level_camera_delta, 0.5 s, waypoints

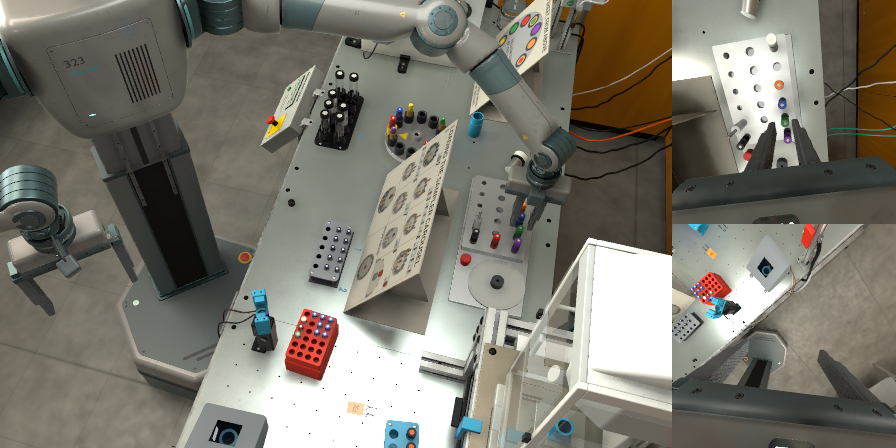R -411 949 504, 0 100 0, -90 0 -44, 128. L 432 1258 846, -1 100 0, 96 0 -27, 29. Base. Camera 2254, 0 83 56, 100 0 0

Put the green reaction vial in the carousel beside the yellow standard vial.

R500500500 L503529500500500500500 B500500500
